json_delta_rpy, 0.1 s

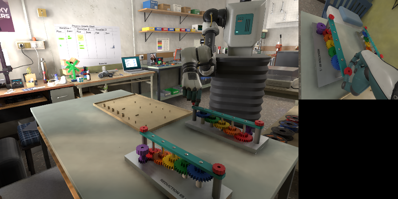R 569 -185 909, 1 -1 -100, 94 35 0, 10, tips 18 29 107, 18 64 108, 6 44 64, -10 42 57, -22 41 52. Base. Camera 1293 -84 1160, -88 -37 -30, -38 92 -3

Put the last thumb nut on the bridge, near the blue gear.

{"arm": {"position": {"x": 0.0, "y": 0.0, "z": -0.6}, "grip": 0.00}}
